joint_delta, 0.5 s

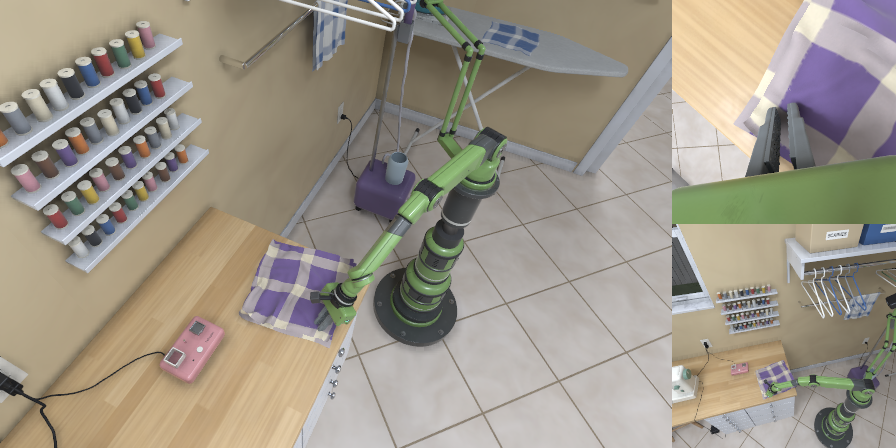R joints -26 82 42 -28 34 -155, 629 262 763, 49 6 -87, 12 -99 0, 12. Camera 816 718 1866, -26 -56 -78, -94 35 6

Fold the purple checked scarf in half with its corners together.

R508457556509482492540
